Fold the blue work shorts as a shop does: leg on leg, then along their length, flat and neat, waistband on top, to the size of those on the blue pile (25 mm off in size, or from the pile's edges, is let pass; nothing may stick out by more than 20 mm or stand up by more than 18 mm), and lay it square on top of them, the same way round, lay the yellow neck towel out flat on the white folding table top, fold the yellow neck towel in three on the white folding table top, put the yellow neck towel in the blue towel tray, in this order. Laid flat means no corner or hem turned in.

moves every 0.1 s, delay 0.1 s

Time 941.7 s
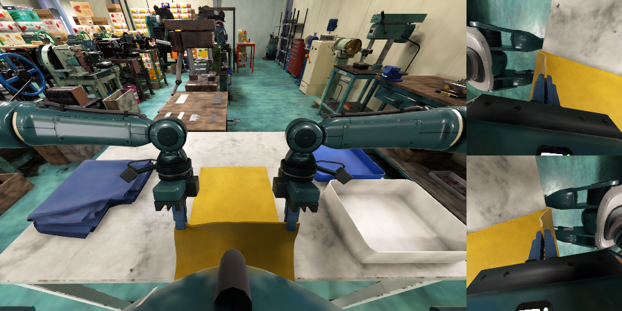C540 R534592294500592462500462408004e606528295 L470592294500593462500538593003e399526296 E500540

R500499500
hold
hold
hold
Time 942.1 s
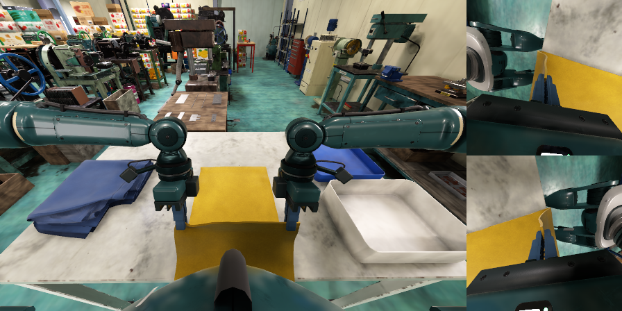C540 R534591294500592462500462408004e606528295 L470592294500593462500538593003e399526296 E500540

R500505504499500500500 L499504504499500500500
R500510508498500500500 L499509508498500500500
R500513510497500500500 L499513511497500500500e505505504
R499513511497500500500 L500514511
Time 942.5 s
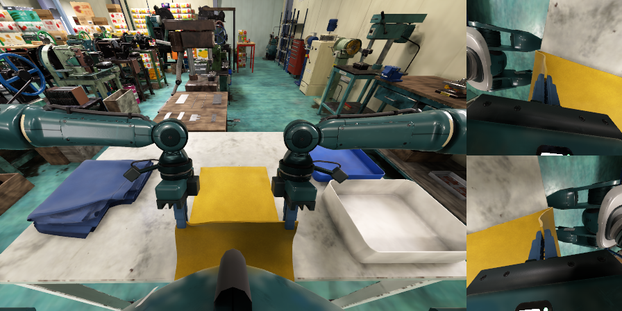C540 R534594296500592460500460408004e605529296 L470594296500592461500539592003e399527297 E500540

R499513511498500500500 L500514512498500500500
R500513512498500500500 L499514512498500500500
R500514512498500500500e494505505 L499515512498500500500
R500514511498500500500 L499514511498500500500
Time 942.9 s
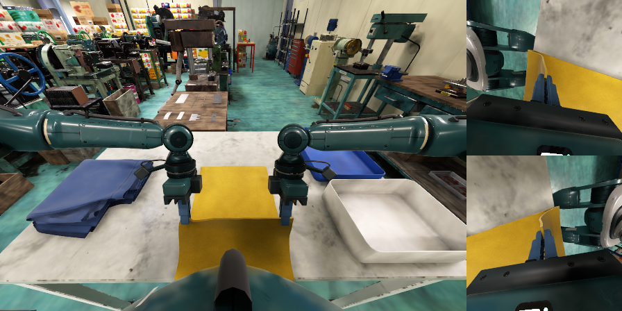C540 R533598300500590457500457410004e603532298 L470599301500591458500542591003e402530299 E500540

R500514510498500500500 L499514511497500500500
R501514510497500500500 L498513510497500500500
R501514509497500500500 L498514509497500500500
R500514508497500500500 L499514509497500500500
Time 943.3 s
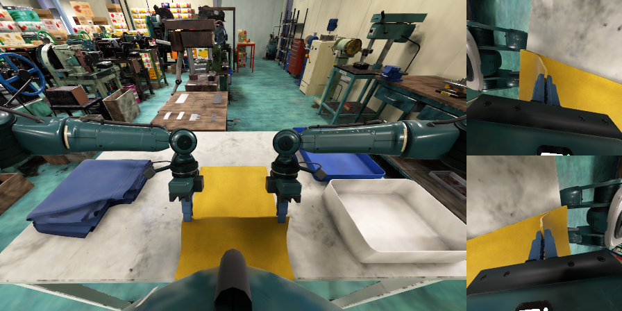C540 R534604304500589454500454411004e600535300 L469605305500589454500546589003e404534300 E500540

R500514508 L499514509497500500500
R500514509498500500500 L499513508497500500500
R499513508497500500500 L499513508497500500500
R499513508497500500500 L500513507497500500500
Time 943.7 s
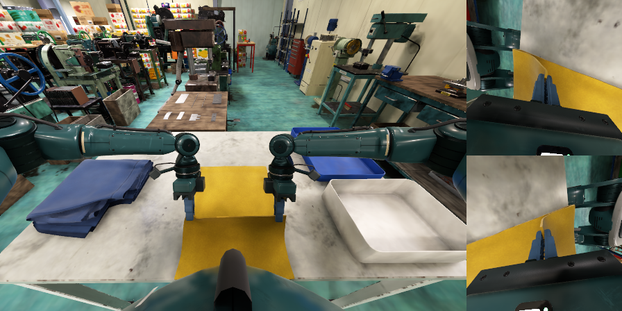C540 R534610308500587451500451413004e597539302 L469610309500587451501549587003e406538302 E500540

R499513508497500500500 L500513507497500500500e509506505
R500513508497500500500 L500514507497500501500
R500513507497500500500 L500514507498500500500
R500513507497500500500 L500513506497500500500
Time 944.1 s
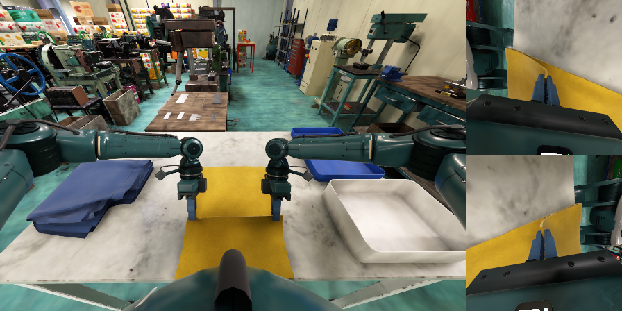C540 R533616312500584446500446416004e594544304 L469617312500584446500554584003e410542304 E500540

R499512505497500500500 L500512505497500500500
R500510504497500500500e491504504 L500510505497500500500
R500506502 L500506503
hold
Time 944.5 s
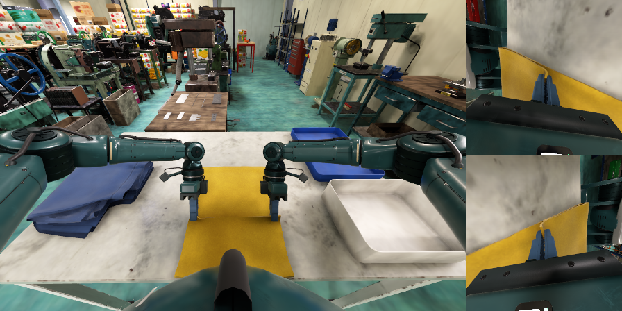C540 R533621314500581442500442419004e590547305 L469622314500582443500557582003e412546305 E500540

hold
hold
R500499501500500500503 L500500500500500500514
R500499501500500500506 L500499501500500500507
R500499501
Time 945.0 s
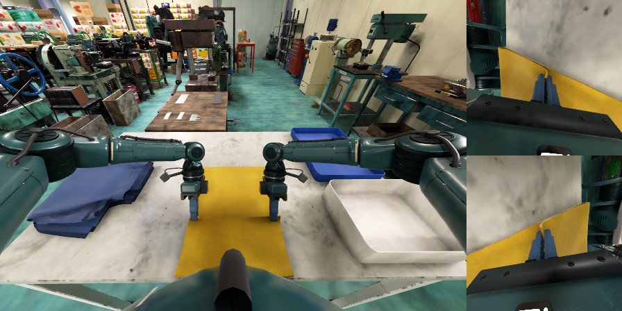C540 R533621314500581442500442419004e590547306 L469622314500582443500557582005e413546305 E500540

R500499501500500500504 L501499501500500500503
R500498501 L501499501
R499498501 L501498502
R499498504 L500497505
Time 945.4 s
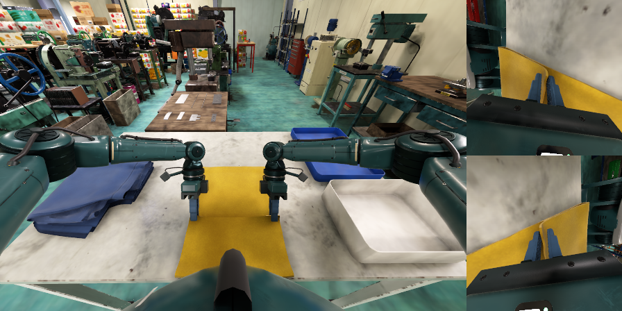C540 R533621314500581442500442419014e590547306 L469622315500582443500557582012e413546306 E500540

R500497508501500500500 L499497508501500500500
R500497510502500500500 L499497510
R500497510 L500497510502500500504
R500497510502500500500 L501497510
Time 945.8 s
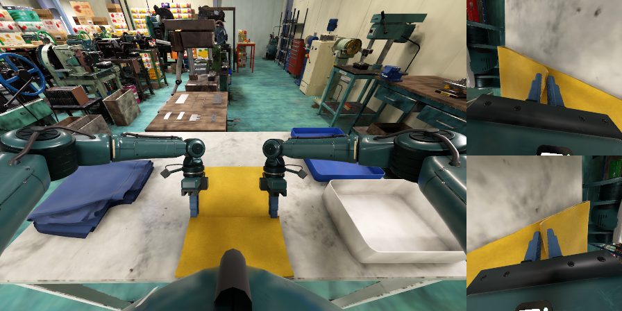C540 R533619317500582443500443418014e589546306 L469620318500583444500556583012e414546306 E500540

R500497509 L500497509502500500497
R500498506 L500498506
hold
hold
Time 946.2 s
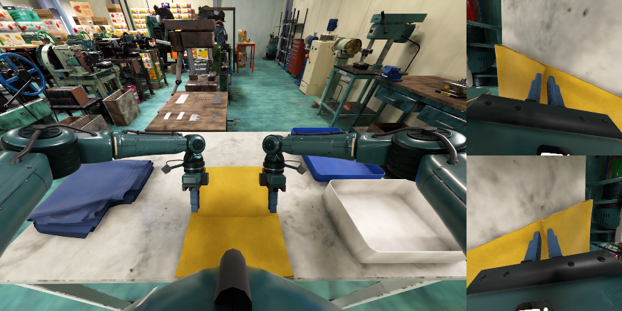C540 R533618321500583445500445417014e588546307 L469619321500584446500554584013e415545306 E500540

hold
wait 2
R500497515506500499503 L500496515505500500503
R500493531511500499506 L500493531510500500506
R499489542513500500500 L500490541513500500500e509487504
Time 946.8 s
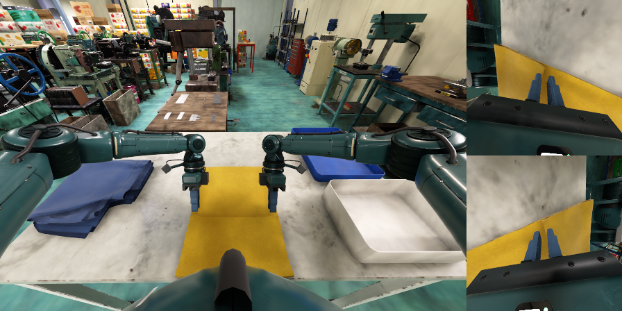C540 R533618322500585447500447415014e588546307 L469619323500585447500553585014e415545307 E500540

R500489544513500500508e488489505 L499491543513500500503
R500491546513500500500 L499492545513501500500
R500495547513500500504 L499495546513500500500
R500501548512500500500 L500500546513500500500
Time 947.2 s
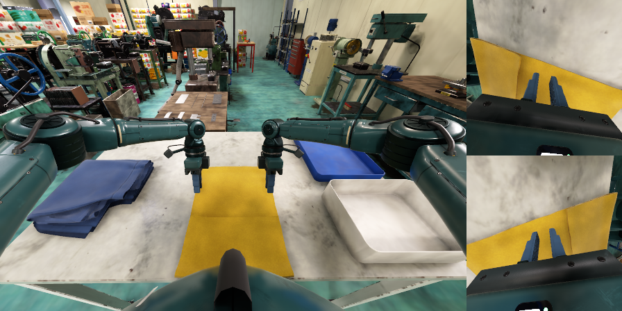C540 R533614338500592461500461408022e583541309 L468615338500592462500538592022e420540308 E500540

R501505548512500500500e478502506 L500504547513500500505
R500509547512499500500 L500508546512500501500
R500510546512499500505 L500511546512500500503e528509506
R500510542512500500500 L499511542511500500500
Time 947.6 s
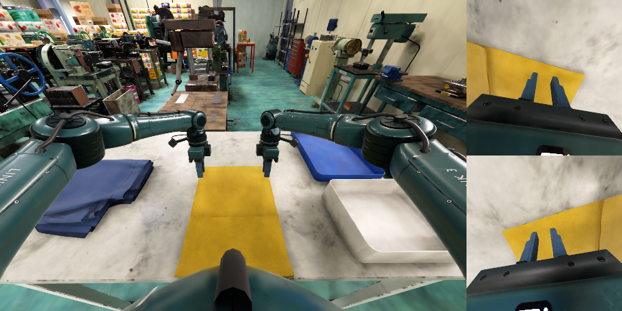C540 R533614360500598479500479402025e574542311 L468615360500598481500519598027e428542310 E500540

R501509536511500500500 L499509537511500500500
R501507522507500500500 L500506522508500500500
R500503509 L500502509
hold
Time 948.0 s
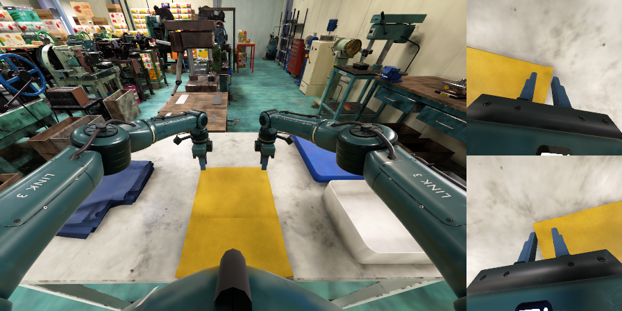C540 R533619374500600493501493400030e564547312 L468620375500600494501506600030e437547311 E500540

R500500500501500500500
hold
hold
R500504501 L500504500
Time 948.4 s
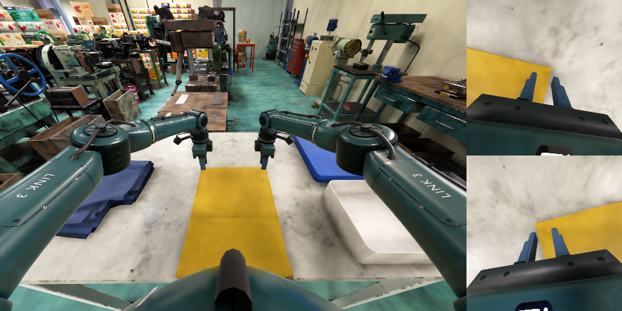C540 R533619375500600494501494400030e565547312 L468620375500600495501505600030e437547311 E500540

R500508503 L500507501
R500510504 L501509501
R501508504501500500500 L500508502501500500500
R500508502 L500507501
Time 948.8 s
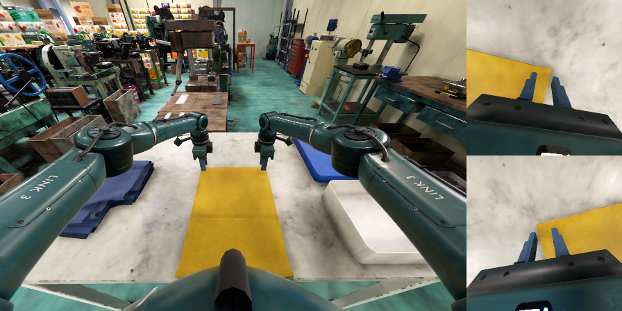C540 R533622376500600494500494400030e562549312 L468622375500600495501505600030e438549311 E500540

R501507501 L500507501
R500506500 L500506500
R500505500 L500506500
hold
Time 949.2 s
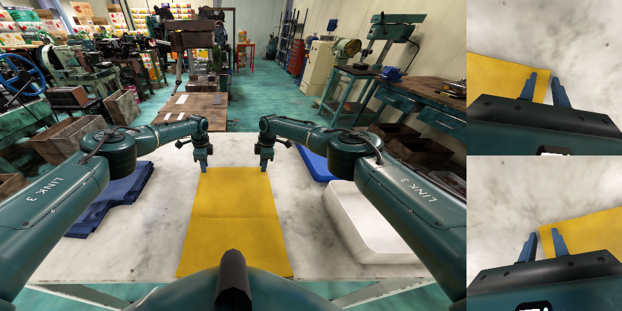C540 R533625376500600495500495400030e561551312 L468625376500600496501504600030e439551311 E500540

R500502500 L500502500
hold
hold
R500501501500500500497 L500501500500500500497
R500501501500500500494 L500501501500500500494
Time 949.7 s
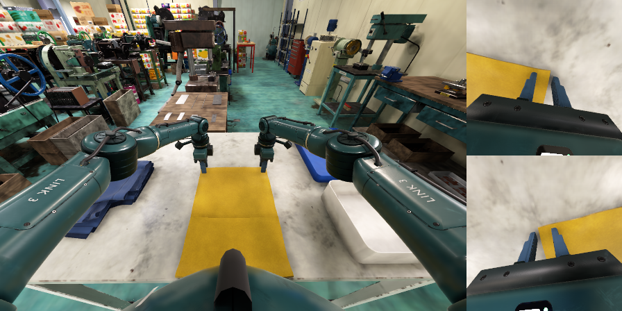C540 R533625377500600495501495400030e561552312 L468626376500600496501504600030e439551311 E500540

R500502501 L500501502
R500502502500500500497 L500502502500500500496
L500502502
R500502503500500500496 L500501502500500500497
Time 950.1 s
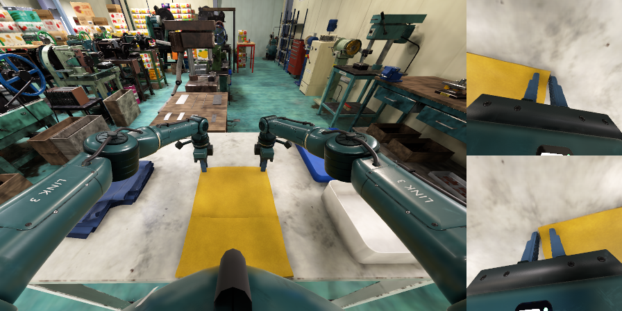C540 R533625377500600495501495400021e560552312 L468626376500600496501504600021e440551311 E500540

L500501502
R500502502500500500496 L500502502500500500496
R500502502 L500502502
R500502502 L500502502
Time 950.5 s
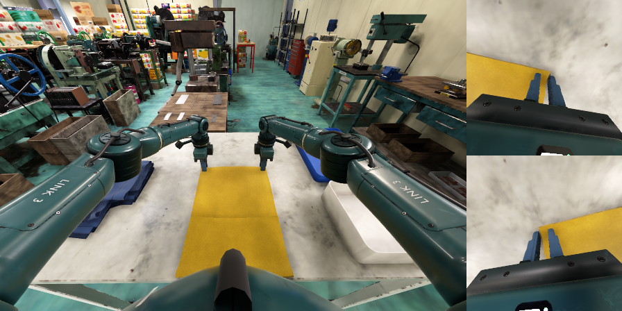C540 R533625378500600494501494400016e558553312 L468626377500600496501504600016e442552311 E500540

R500502502 L500502502
hold
hold
hold
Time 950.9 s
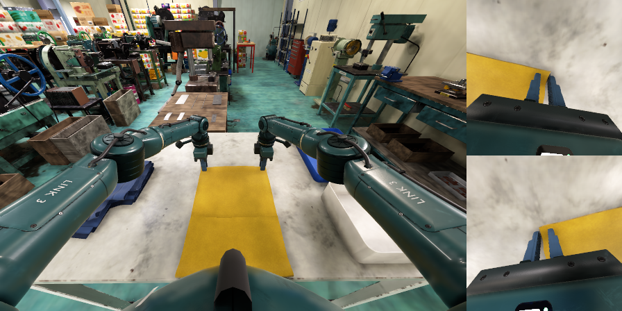C540 R533625378500600494501494400016e556553312 L468626378500600495500505600016e443552311 E500540

R500502501500500500496 L500502501500500500496
hold
hold
hold
R501502501500500499496 L501502501500500500496
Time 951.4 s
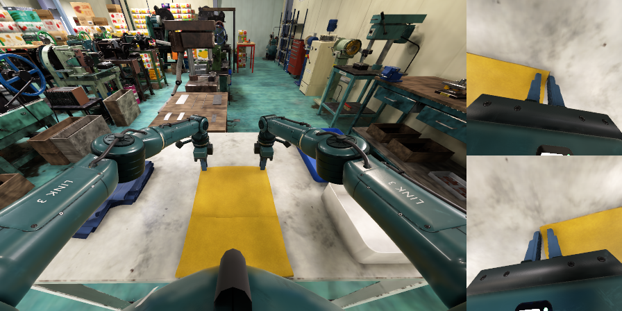C540 R533625378499600494501494400014e556553312 L468626378500600495500505600014e443552311 E500540

L501502500
hold
R500502500 L500502500
hold
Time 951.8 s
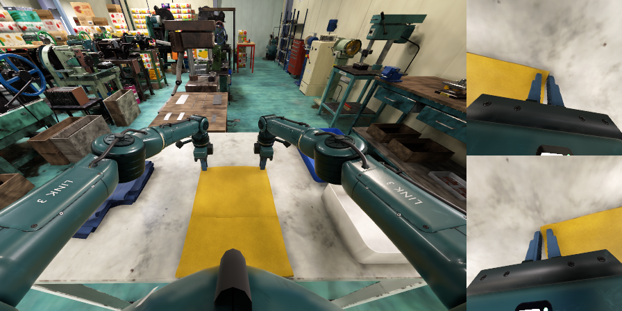C540 R533625379500600494501494400011e555554312 L468626378500600495500505600012e443552311 E500540

R500502500500500500497 L500502500500500500496
hold
R501502501500500500497 L500503501
hold
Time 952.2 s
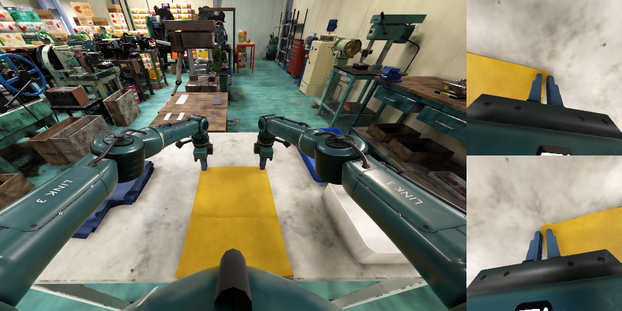C540 R533625379500600495501495400009e555553312 L468626378500600495500505600011e443552311 E500540

L500503501500500500495
R501503500500500500497
hold
hold
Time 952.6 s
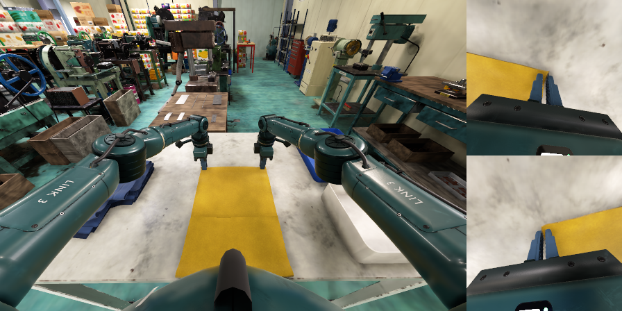C540 R533625379500600495501495400007e555554312 L467626378500600495500505600009e444552312 E500540

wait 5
R501500501 L501500501
R501496501 L501496501
R500494501 L501494501
R501492502 L500493502
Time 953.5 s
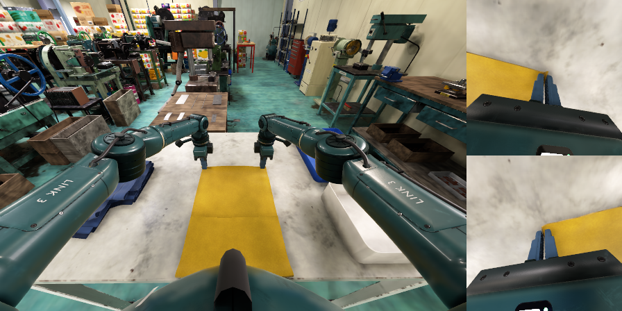C540 R533624379500600495501495400005e556553312 L468625378500600495500505600004e443552311 E500540

R500491502 L500492502
R500492502 L501492502
R500495501 L500495501
hold
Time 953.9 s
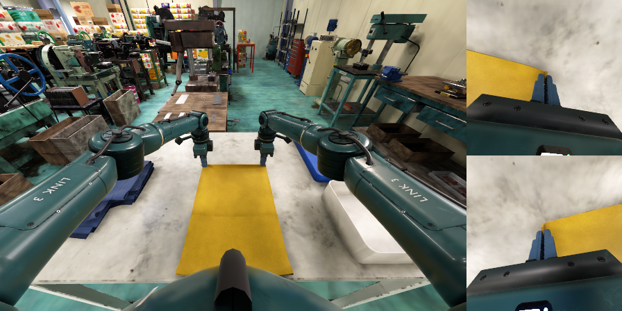C540 R533621379500600495501495400003e556551312 L468622378500600495500505600004e443550312 E500540

hold
L500500500
R500499499 L500498499
R500491495499500500500 L500491495499500500500
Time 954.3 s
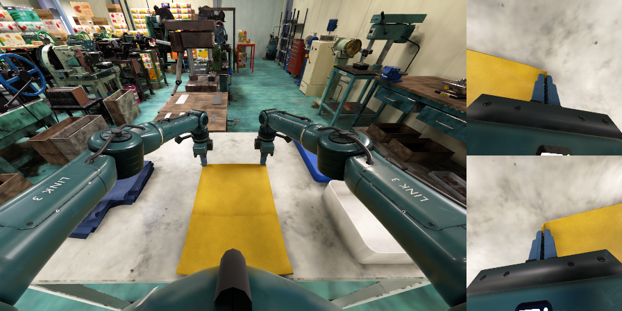C540 R533620379500600495501495400003e556551312 L468621378500600495500505600004e443550312 E500540

R501482491498500500500 L500482491498500500500
R501477487497500500500 L500477487497500500500
R500477485497500500500e522480500 L499477486497500500500e482481499
R500479485 L499480485
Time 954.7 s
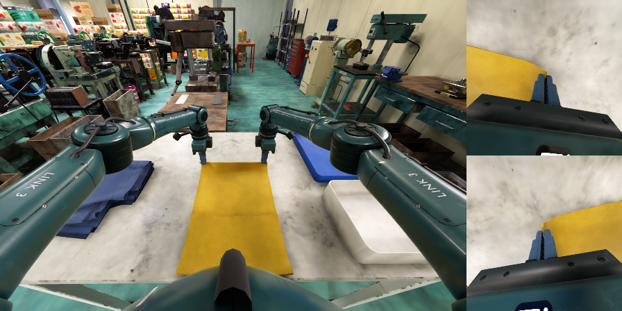C540 R534614376500600492501492400003e563546312 L468615375500600493500507600004e437546312 E500540

R500481485 L499481485
R500483484 L500482485
R501483484 L500482485
R501484484 L501484484500500500500
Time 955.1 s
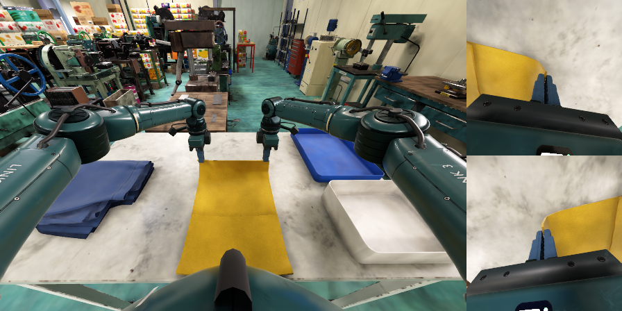C540 R533606370500600491501491400003e572539311 L468607369500600492500508600004e429538311 E500540

R500485484 L501485484
R500486484500500500500 L501486484
R499486484 L500486483500500500500e486486494
R499486484e514487493 L500485482
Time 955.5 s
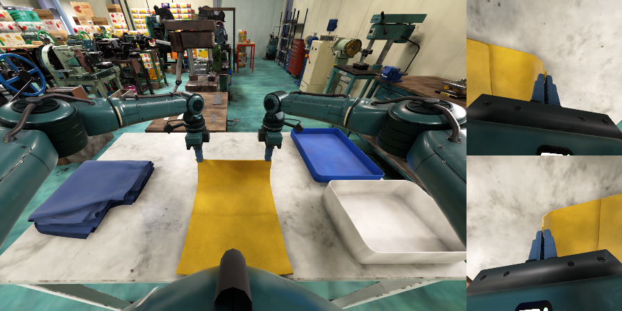C540 R534600363500600491501491400003e580534309 L468600362500600492500508600004e422534309 E500540

R499485483 L500485482
R500485482500500500500 L501485483
R500485482 L500485483500500500500
R500484482501500500500 L500484482501500500500
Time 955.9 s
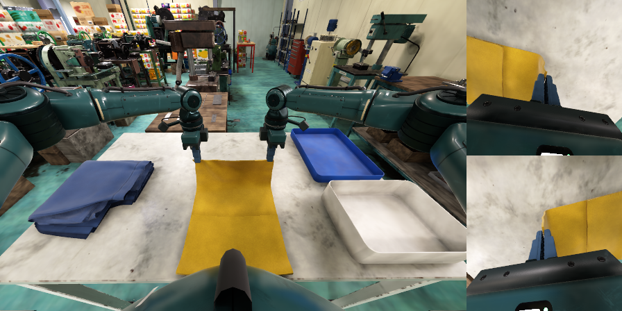C540 R534594356500600492501492400003e585529307 L468594355500600493500507600004e416528306 E500540

R500484481 L499484482
R500484481501500500500 L499485481501500500500
R500485481501500500500e512488491 L500485481
R500484480501500500500 L500484480501500500500
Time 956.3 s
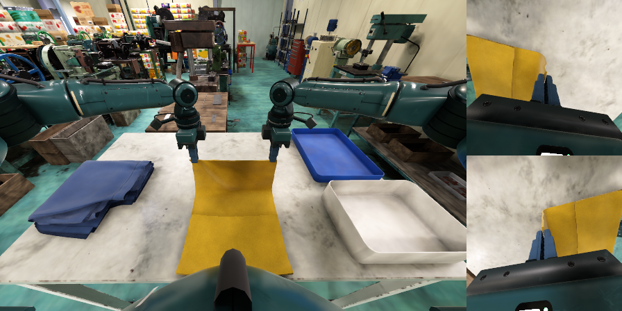C540 R533587348500600494501494400003e591525304 L468588347500600495500505600004e411524303 E500540

R500483479501500500500 L500482479501500500500
R499483478501500500500 L500482479501500500500
R500483479 L500483479501500500500e490487490
R500484479501500500500 L500484479501500500500
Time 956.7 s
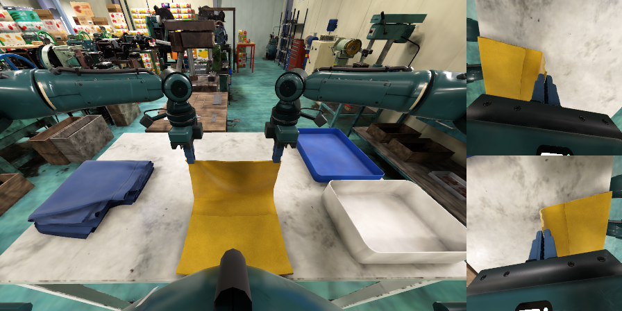C540 R533580340500600496501496400003e596520300 L468581339500600497500503600004e406520299 E500540

R501485480 L500484480501500500500
R501487480501500500500 L500486481501500500500
R500487482501500500500 L500487483
R500488484501500500500e506490492 L500488484501500500500
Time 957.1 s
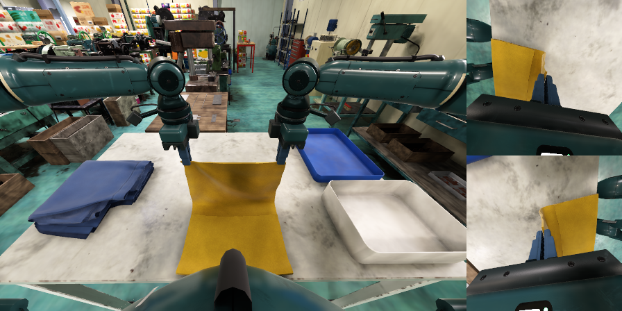C540 R534574331500600498500498400003e600517296 L468574331500600499500501600004e402516295 E500540

R500489488501500500500 L500489486
R501493493 L500493491
L500497497500500500500
hold
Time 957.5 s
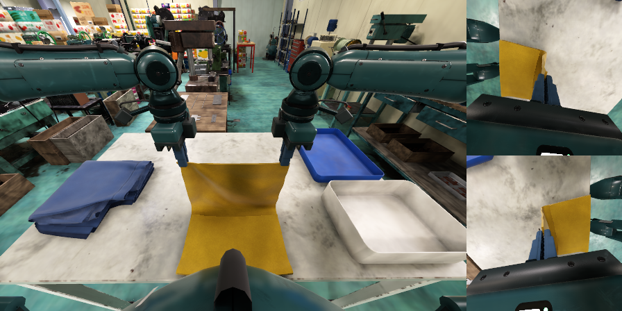C540 R534570326500600499500499400003e602514294 L468570325500600500500500600004e401514293 E500540

hold
hold
hold
hold
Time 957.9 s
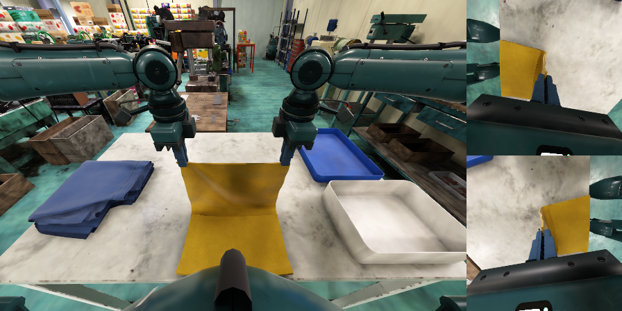C540 R534570326500600499500499400003e602514294 L468570325500600500500500600004e400514293 E500540

hold
hold
hold
hold
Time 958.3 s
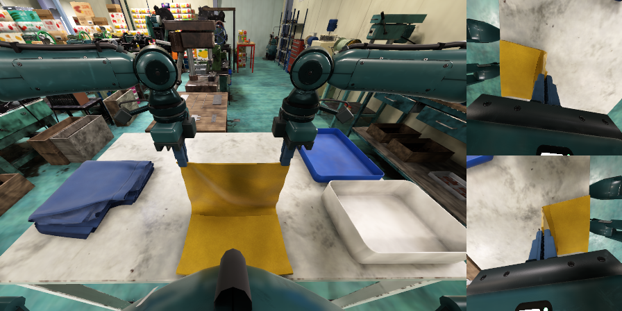C540 R534570326500600499500499400003e602514294 L468570325500600500500500600004e400514293 E500540

hold
hold
hold
hold
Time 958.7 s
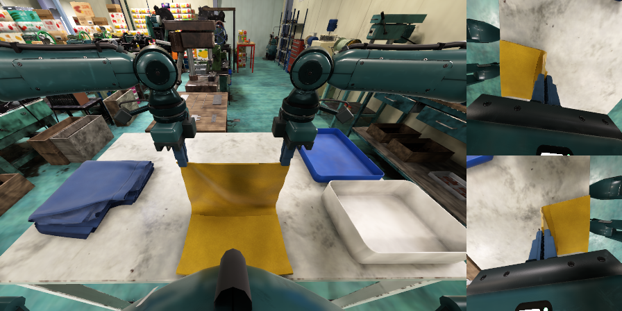C540 R534570326500600499500499400003e602514294 L468570325500600500500500600004e400514293 E500540

hold
hold
hold
hold
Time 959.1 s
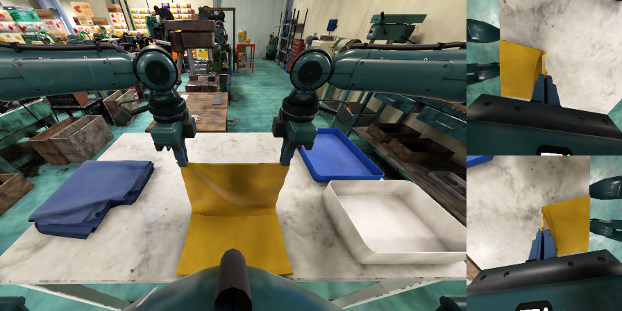C540 R534570326500600499500499400003e602514294 L468570325500600500500500600004e400514293 E500540

hold
hold
L500500501
R500500502 L501500502 B498501500
R501500504 L502500504 B496501500
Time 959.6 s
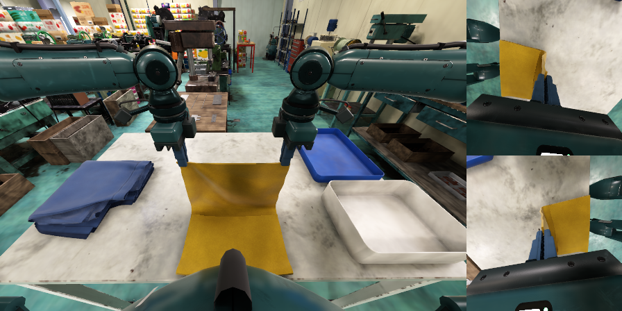C540 R534570326500600499500499400003e602514294 L468570325500600500500500600004e401514293 E500540

R502500506 L502500506 B494502500
R503500508 L503500508 B492503500
R504500510 L504500510 B490505499
R504500512 L504500512 B488505499
